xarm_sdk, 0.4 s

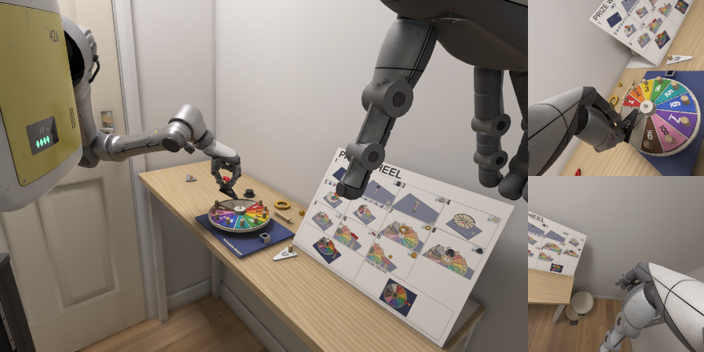R 514 -333 438, 0 0 -100, 100 0 0, 104, tips 9 -10 133, 25 112 135, 7 113 135, -11 113 131. L 408 403 111, 1 15 -99, -100 -4 -2, 2, tips 17 -41 134, 26 -59 135, 7 -59 135, -11 -47 60. Base. Camera 359 -525 519, 17 91 -38, 99 -16 5
right.set_servo_cartesian([513.6, -333.0, 438.5, -179.9, -0.1, 90.0])
right.set_gripper_position(850)
right.move_thumb(8.8, -9.9, 133.1)
right.move_index(24.9, 112.2, 134.9)
right.move_middle(6.5, 112.7, 135.3)
right.move_ring(-11.4, 113.1, 131.3)
left.set_servo_cartesian([408.3, 403.0, 110.5, -178.8, 8.6, -87.5])
left.set_gripper_position(17)
left.move_thumb(17.0, -40.6, 133.6)
left.move_index(25.7, -58.9, 135.3)
left.move_middle(6.6, -59.0, 135.0)
left.move_ring(-10.6, -47.0, 60.0)
base.move(0.0, 0.0, 0.0)

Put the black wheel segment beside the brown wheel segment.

right.set_servo_cartesian([514.5, -333.1, 438.1, -179.8, 0.0, 90.0])
left.set_servo_cartesian([400.8, 416.0, 88.7, -179.3, 9.6, -85.5])
left.set_gripper_position(0)
left.move_thumb(16.0, -49.8, 130.7)
left.move_index(24.8, -53.7, 133.5)
left.move_middle(6.4, -55.5, 132.5)
left.move_ring(-10.6, -47.1, 60.0)
